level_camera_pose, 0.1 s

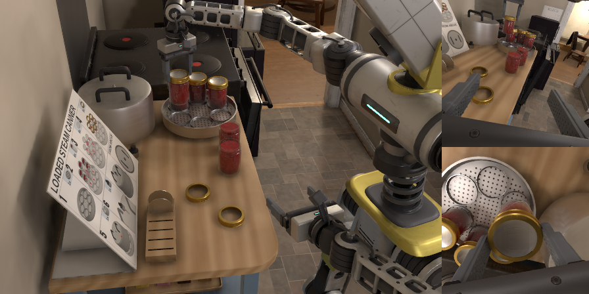R -129 692 1347, -1 100 2, -80 0 -60, 69. L 163 714 796, -38 17 91, 92 1 38, 94. Base. Camera 891, 0 59 81, 100 -1 0
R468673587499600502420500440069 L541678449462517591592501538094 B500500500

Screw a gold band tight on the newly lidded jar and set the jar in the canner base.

R468681587499600502420500440058
